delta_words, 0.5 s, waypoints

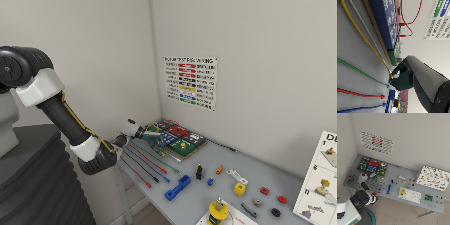R -72 536 699, 43 67 -60, 84 -6 54, 0, tips 15 35 124, 16 57 126, 6 44 66, -10 41 58, -22 41 53. Base. Camera 580, -3 41 91, 100 7 0

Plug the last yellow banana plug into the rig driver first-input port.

R up 70 away 20 tipaway 21 cw 6 tipright 1t501505499i501494499m500500501r500501501l500499502
